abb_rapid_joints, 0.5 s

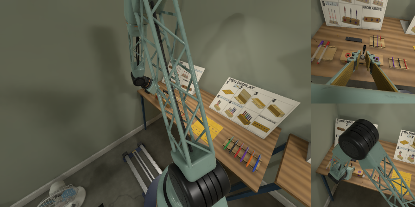R joints 14 35 128 -85 42 154, 604 -378 103, 0 -68 -73, -100 0 0, 20. Torso joints 7. Camera 45 157 684, 58 -47 -67, -63 -78 0
MoveAbsJ [14.3,34.6,127.7,-85.0,41.6,154.1], vmax, fine, tool0;
g_MoveTo 20.3;
Set_torso [7.4];

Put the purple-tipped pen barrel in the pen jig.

MoveAbsJ [12.4,31.3,127.3,-78.2,41.6,147.9], vmax, fine, tool0;
